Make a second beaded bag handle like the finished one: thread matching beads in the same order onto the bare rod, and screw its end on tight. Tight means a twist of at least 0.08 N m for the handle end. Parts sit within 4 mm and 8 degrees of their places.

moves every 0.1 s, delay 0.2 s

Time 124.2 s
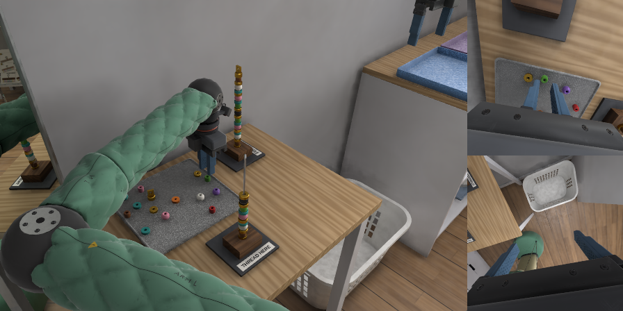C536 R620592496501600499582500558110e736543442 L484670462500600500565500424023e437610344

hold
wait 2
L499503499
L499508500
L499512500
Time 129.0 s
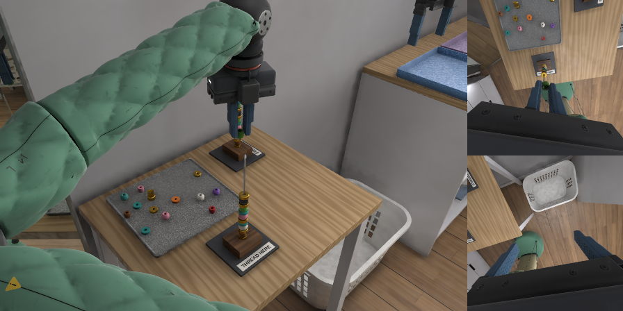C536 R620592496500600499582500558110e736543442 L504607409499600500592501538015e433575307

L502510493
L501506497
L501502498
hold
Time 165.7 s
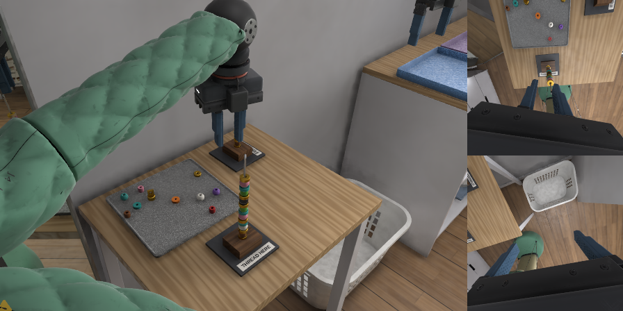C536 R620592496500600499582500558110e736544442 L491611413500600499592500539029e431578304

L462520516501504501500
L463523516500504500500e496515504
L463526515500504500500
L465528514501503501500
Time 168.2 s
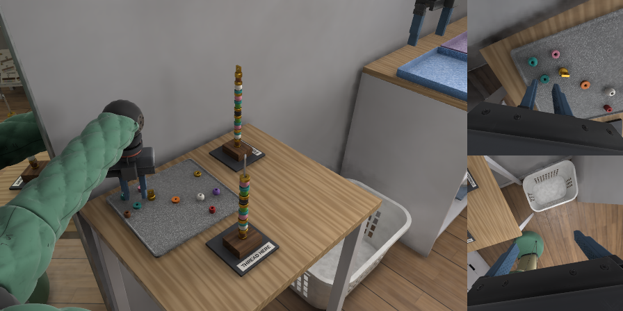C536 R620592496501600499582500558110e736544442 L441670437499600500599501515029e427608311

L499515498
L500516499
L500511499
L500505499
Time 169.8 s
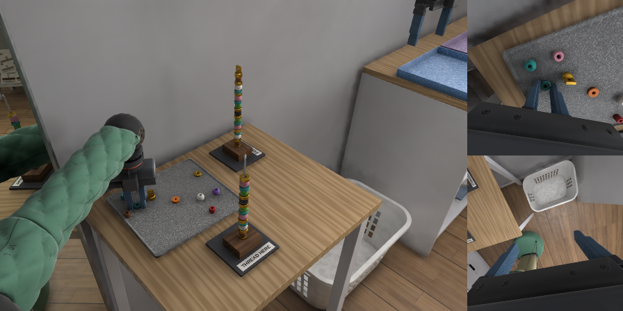C536 R620592496501600499582500558110e736544442 L441678437499600500599501515020e426612311

hold
hold
L500494499
L501487498e501494505
L502478497
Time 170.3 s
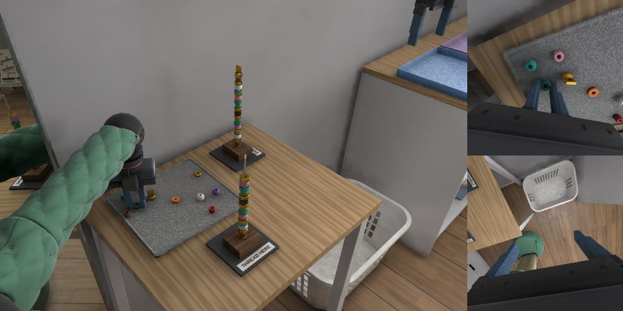C536 R620592496501600499582500558110e736544442 L441677437499600500599501515020e426612311

L504470497
L508463495500498500500
L512457494500497500500e502484501
L516454492500497500500e502482500
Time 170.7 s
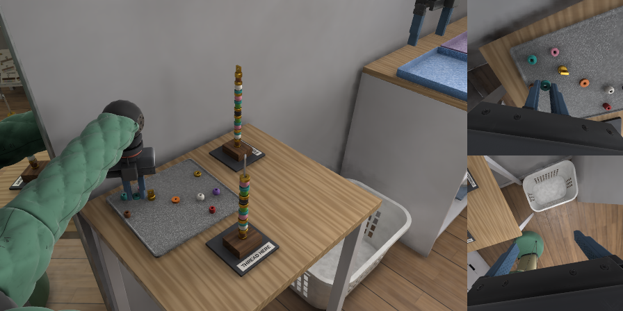C536 R620592496501600499582500558110e736543442 L443666436499600500599501516020e427607309

L519457490500497500500e502484500
L521458490500496500500e502484500
L523461488500496500500e502486501
L525461487500496500500e502486501
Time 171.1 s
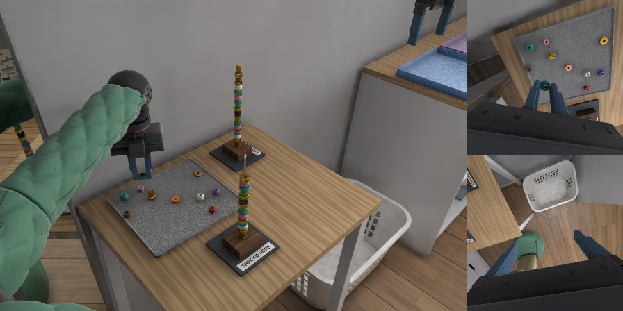C536 R620592496501600499582500558110e736544442 L451647432499600500598501521020e427598307

L526464487500496499500e502486501
L527465486500496499500e503486502
L529466485499496500500e503486502
L530468484499497500500e503487502
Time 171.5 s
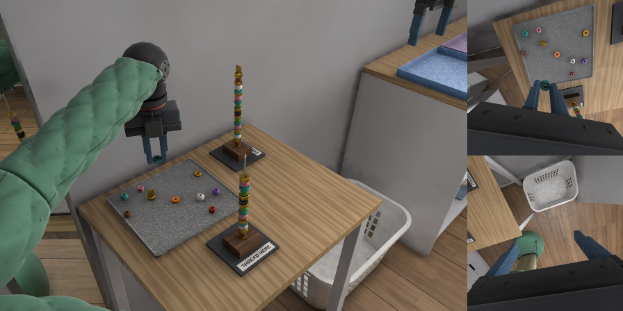C536 R620592496501600499582500558110e736543442 L462631427499600500596501527020e428591305

L532469484500497499500e504486502
L532472483500496499500
L533473483500496500500
L536474482500496500500
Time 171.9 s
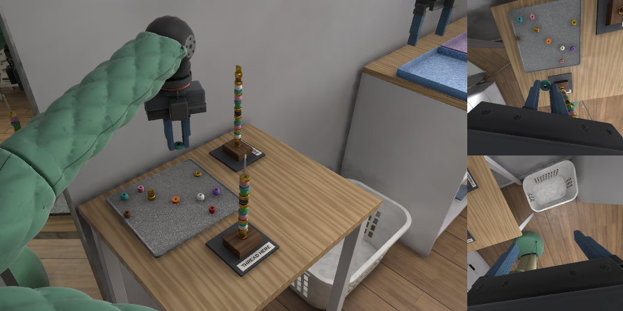C536 R620592496501600499582500558110e736544442 L478617419499600500594501533020e430585304

L537478482500497499500
L538483481500497499500e504487505
L538487481500496500500e504486505
L535494483500496500500e504491506
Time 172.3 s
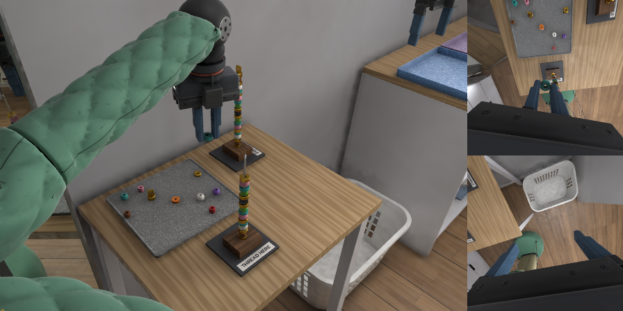C536 R620592496501600499582500558110e736544442 L494608411499600500593501538020e431578304

L529501485499497499500e503496506
L519507489
L512511492
L506511495
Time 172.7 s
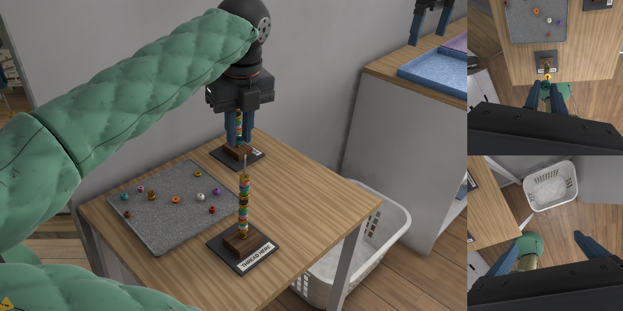C536 R620592496500600499582500558110e736544442 L505610406499600500591501541020e433575304

L502505498
L501502499
hold
hold
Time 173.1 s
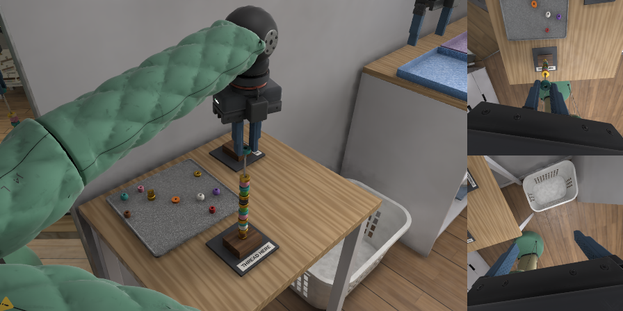C536 R620592496501600499582500558110e736544442 L506613406499600499591501541020e432576305

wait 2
L499499498
hold
L500500498
L500501498
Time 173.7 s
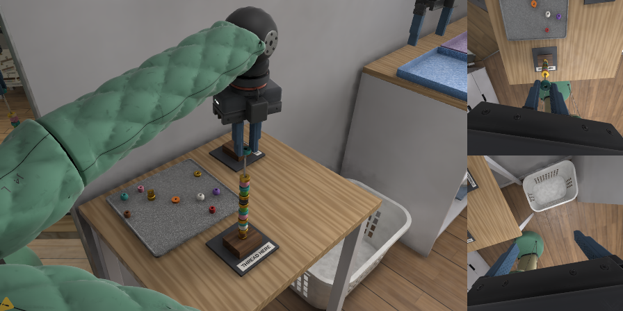C536 R620592496501600499582500558110e736544442 L506613406499600499591501541020e432576305

L500502498
L500502498
L500503498
L499503499
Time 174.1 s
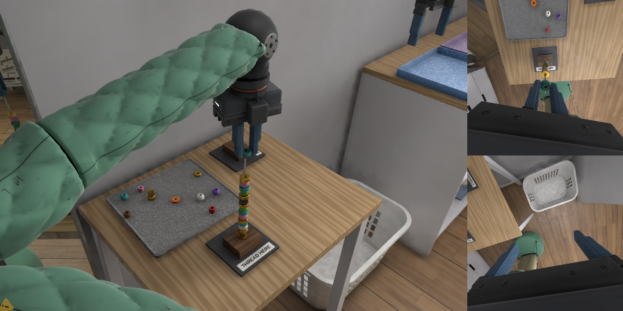C536 R620592496501600499582500558110e736544442 L506614405499600499591501541020e432577305

L499503499
L499503499
L500503498
L500503498
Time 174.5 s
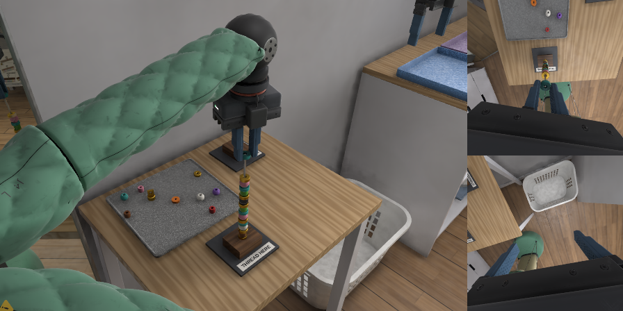C536 R620592496501600499582500558110e736544442 L505616406499600499591501541020e432578305

hold
hold
hold
L500499499501500500509
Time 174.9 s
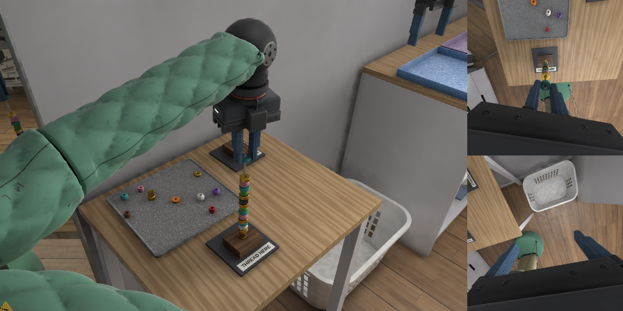C536 R620592496501600499582500558110e736544442 L506617405499600499591501541020e431579305

hold
hold
hold
hold
hold
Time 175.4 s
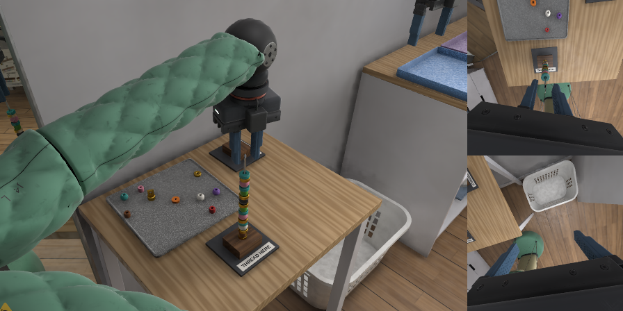C536 R620592496501600499582500558110e736544442 L506617406499600500591500541029e431579304

L499493499
L498486500
L494482507
L489483515
L483496524e502499517
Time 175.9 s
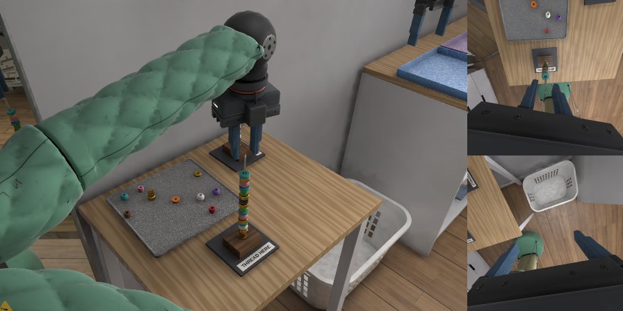C536 R620592496501600499582500558110e736544442 L504612407499600500591500541029e432577305

L478511531e501506520
L476524532e500513521
L478531529500500500503
L481534526
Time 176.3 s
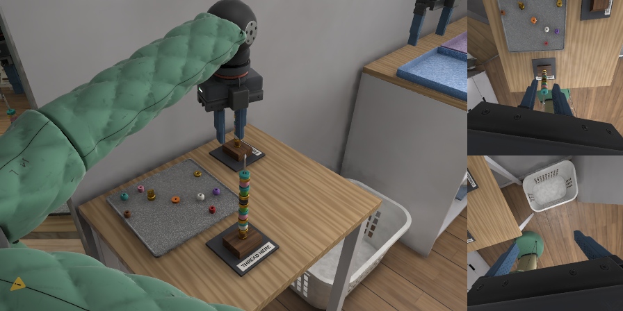C536 R620592496501600499582500558110e736544442 L496616420500600499591500541029e432579312

L483536524501500501497
L484538522
L484541521e499519517
L485541519e500518516
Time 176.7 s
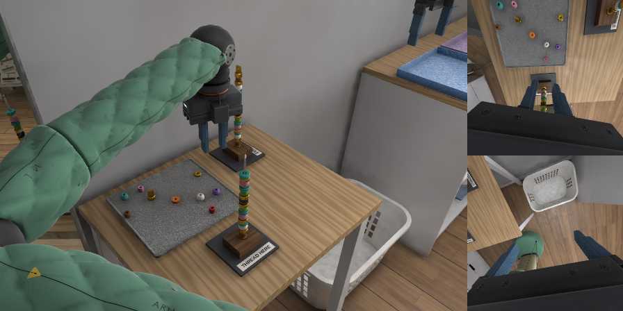C536 R620592496500600499582500558110e736544442 L487634433499600499591501541029e431587318

L487542517e500521515
L488543515e500523515
L490541512500500500503e500522514
L492538509e500520512
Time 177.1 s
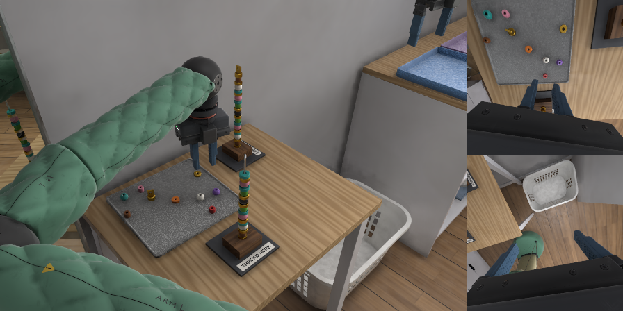C536 R620592496500600499582500558110e736544442 L482651440499600499591501541029e431595324

L495534506
L497526504501500500497
L498519502
L499513500
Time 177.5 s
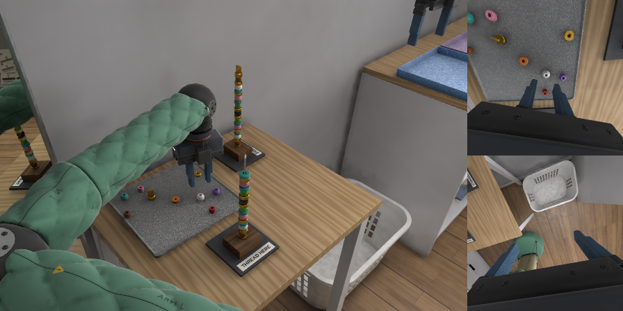C536 R620592496501600499582500558110e736544442 L480667444499600499591501541027e431602327

L500506498
L500502498
hold
hold
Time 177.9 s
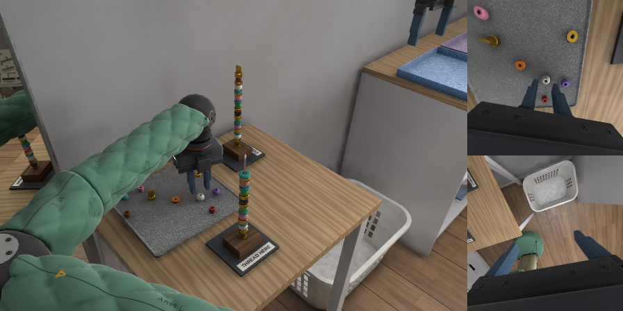C536 R620592496500600499582500558110e736544442 L480670443499600500591501541027e431604327

hold
L501503499
L501508499
L501513499
L501514499e501506506
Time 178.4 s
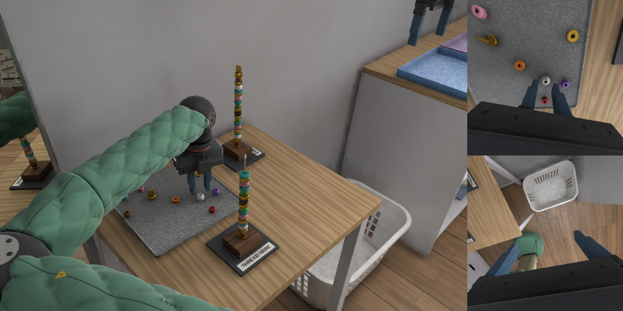C536 R620592496501600499582500558110e736544442 L480672444499600500591501541027e431605327

L501510499
L500505499
L500502499
hold
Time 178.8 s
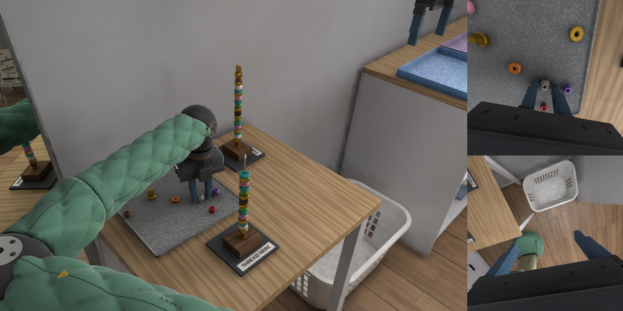C536 R620592496501600499582500558110e736544442 L480677444499600500591501541027e431607328

L500498499500500500497
hold
hold
L500499499500500500497
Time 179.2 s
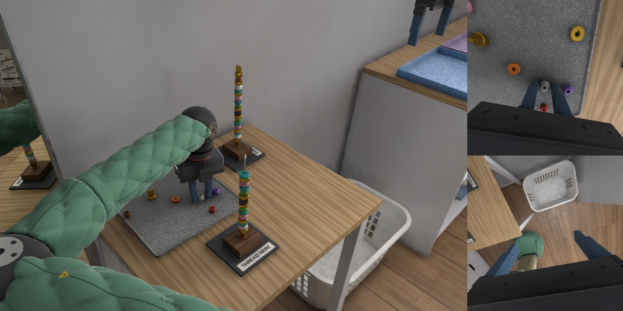C536 R620592496501600499582500558110e736544442 L480677444499600499591501541024e431607328

hold
L500499498501500500497
hold
L499499499500499500497
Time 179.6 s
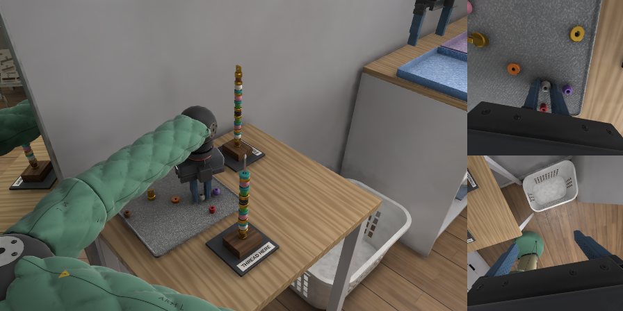C536 R620592496501600499582500558110e736544442 L480677444499600500591501541019e431607328

hold
hold
hold
hold
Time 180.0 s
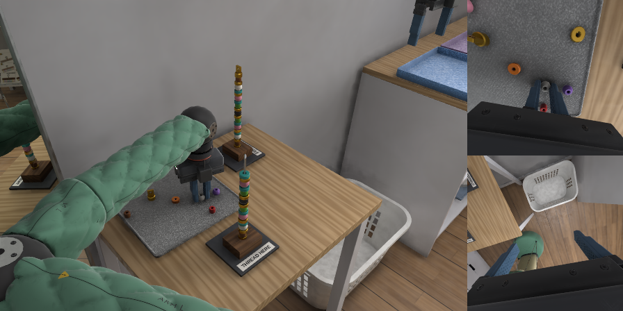C536 R620592496501600499582500558110e736544442 L480677444499600500591501542019e431607328

L500493498
L500486498
L501477498
L502469496
L503461494e502483499
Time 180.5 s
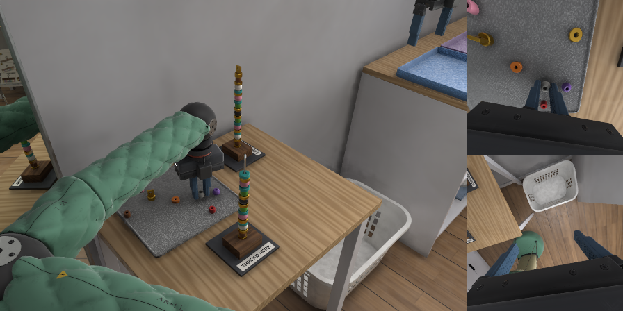C536 R620592496501600499582500558110e736544442 L480672443499600500591501542019e431605327

L505455492e502480498
L507452489e502481497
L508452487e502481496
L509455485e502483495
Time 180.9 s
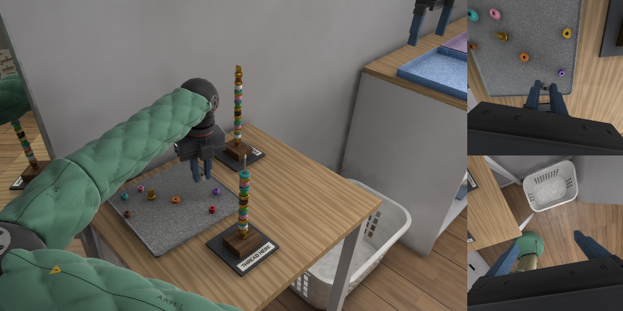C536 R620592496500600499582500558110e736544442 L483651440499600500591501542019e431596324

L511456483e502483495
L512457481e502483494
L513458479e502484493
L514461478e502485492
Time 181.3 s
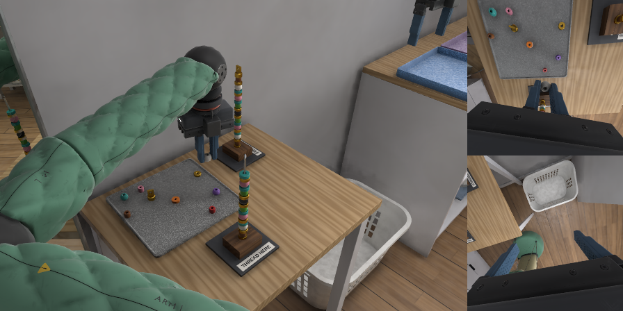C536 R620592496501600499582500558110e736544442 L487635434499600500591501542019e432588319

L515460477e502484492
L516463475e502486492
L517464472e502486490
L518469470e502488489
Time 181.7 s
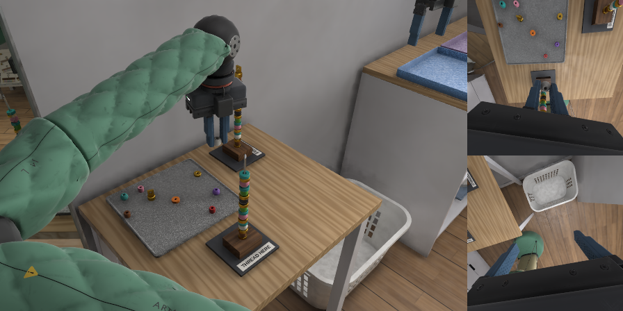C536 R620592496501600499582500558110e736543442 L494618424499600500591501542019e432580314

L520473469e502489489
L520484470e501494490
L517494473e499498491
L511505481
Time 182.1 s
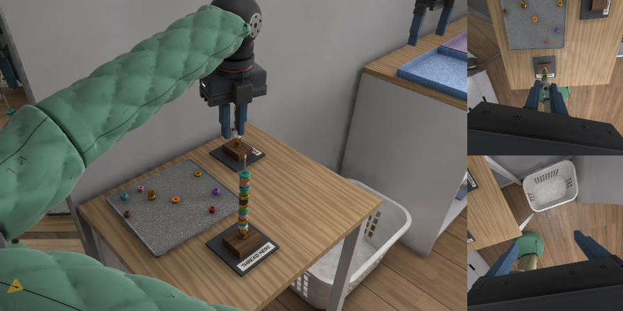C536 R620592496500600499582500558110e736544442 L502608411499600500591501542019e433575307

L507511489
L504511494
L501506497
L500502498
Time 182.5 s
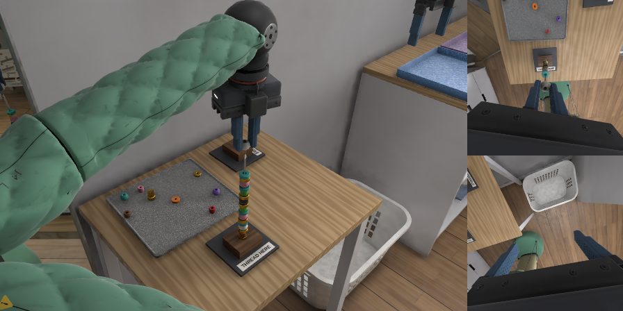C536 R620592496501600499582500558110e736543442 L505611406499600500591501542019e432576305

L500500498
hold
hold
hold
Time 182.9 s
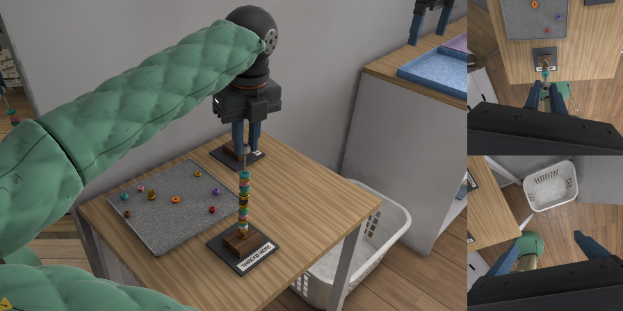C536 R620592496501600499582500558110e736543442 L505612406499600500591501542019e432576305

L500499499
L500500499
L500501499
L500502499
L500502499
L500502499
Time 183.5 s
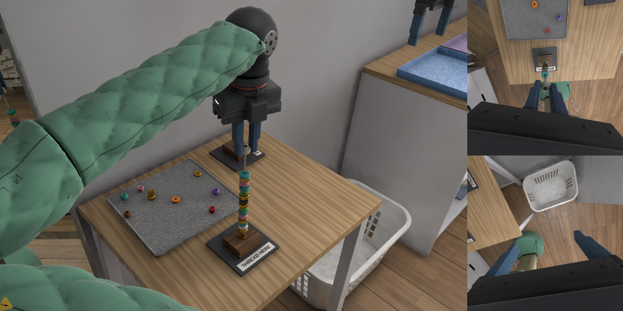C536 R620592496501600499582500558110e736543442 L506613406499600500591501542019e432577305

L500503499
L500504498
L500503498
L500503498
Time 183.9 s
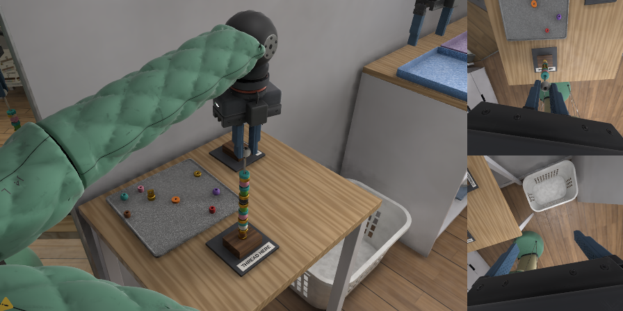C536 R620592496501600499582500558110e736543442 L506615406499600500591501542019e432578305

L500503498
L500503498
L500502499
L500502499
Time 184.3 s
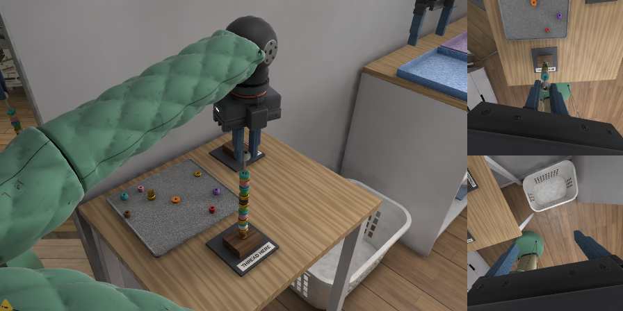C536 R620592496501600499582500558110e736543442 L506616406499600500591501542019e431579305

L500503498
L499503498
hold
hold
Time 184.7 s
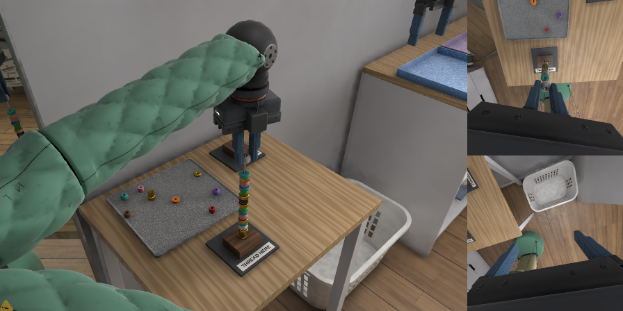C536 R620592496501600499582500558110e736543442 L506618406499600500591501542019e431579305

hold
L500499499500501500509
hold
hold
hold
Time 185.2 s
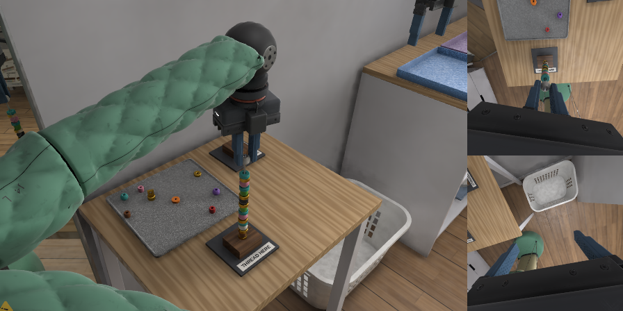C536 R620592496501600499582500558110e736543442 L506618406499600499591501541028e431580305

hold
hold
L500493498
L500486500
L497480506e504491506
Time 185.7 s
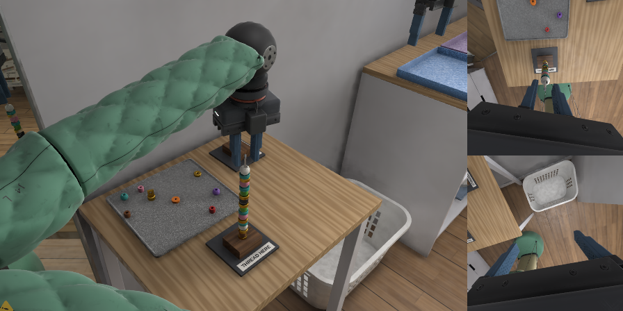C536 R620592496501600499582500558110e736543442 L506617406499600499591501541028e431579305

L493477513500501500500
L488484525500506500500
L483495536501512500500
L480508539500515500500e502510529
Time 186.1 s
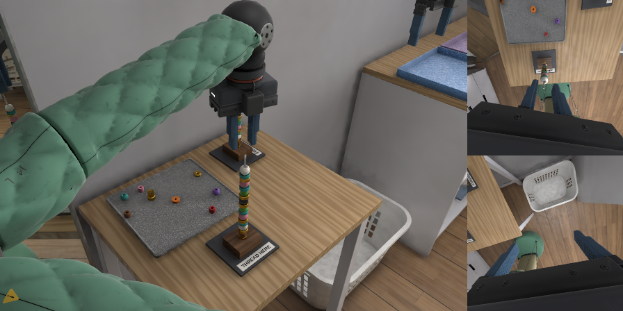C536 R620592496500600499582500558110e736544442 L503609413499600499593501537028e433576309

L480516538500515500500e502512529
L481521535501515501500e501515527
L482525533501515501500e501518526
L483527532501515500500e502519526
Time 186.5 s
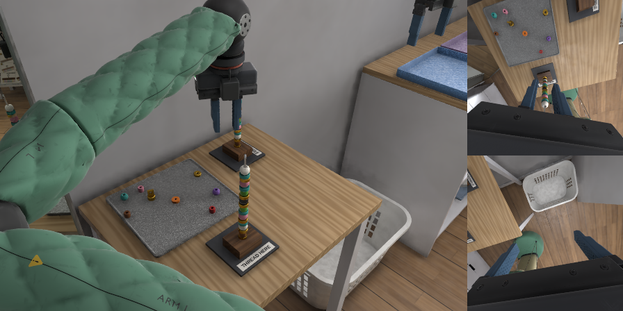C536 R620592496501600499582500558110e736543442 L494617432499600499599501513028e434580320

L483529532501515500500
L483531532501515500500
L485532531501515500500
L486533528501515501500e504519525
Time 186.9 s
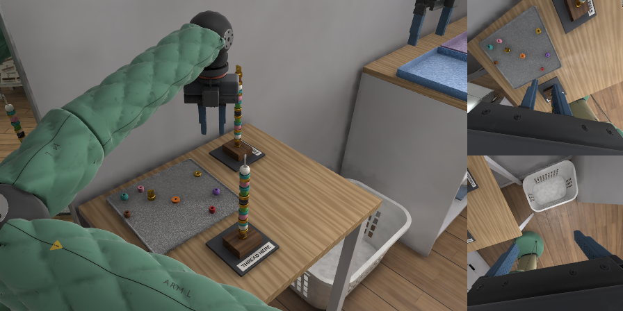C536 R620592496501600499582500558110e736544442 L487630446500600500600500491028e434588330

L487534527500515501500e505519524
L487535525501515500500e505521523
L488538524501515500500e505523522
L489538522501515500500e505522521
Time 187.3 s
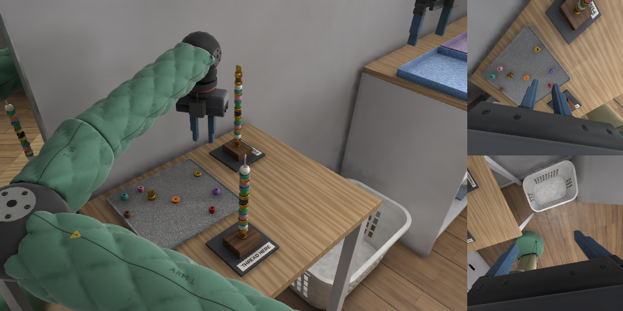C536 R620592496500600499582500558110e736544442 L481646458500600500595500468028e436596339

L490539519501515500500
L492535514501515500500
L494531509501514501500
L497524505501513501500
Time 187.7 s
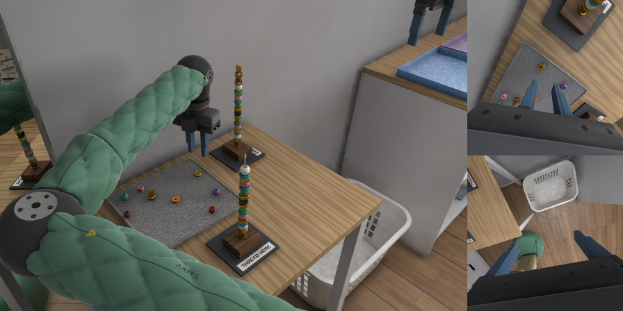C536 R620592496501600499582500558110e736543442 L478660466500600500587500450028e437605345

L499520502500511500500
L499511501500506500500
L499506500e503503507
L500502499
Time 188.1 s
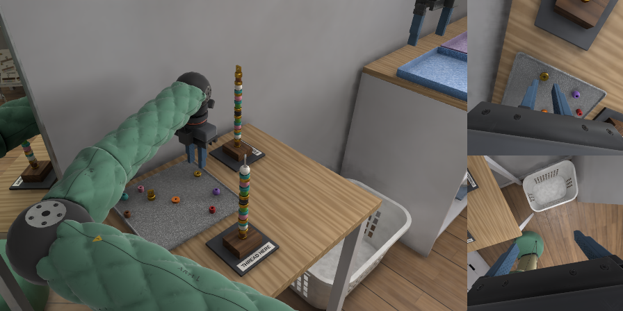C536 R620592496501600499582500558110e736543442 L477670468500600500578500438028e438610346

hold
hold
hold
L500504499
L500510500
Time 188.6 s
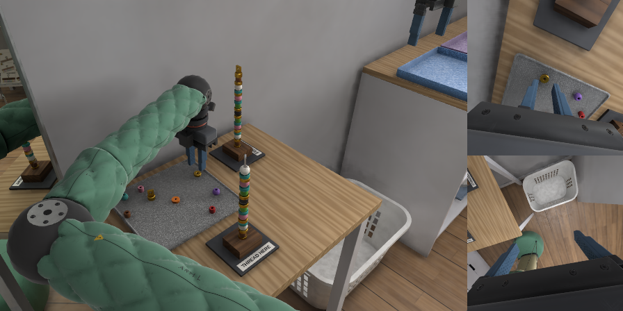C536 R620592496501600499582500558110e736543442 L477670468499600500578501438028e438609347

L500514500
L500514499
L500510499
L499505499
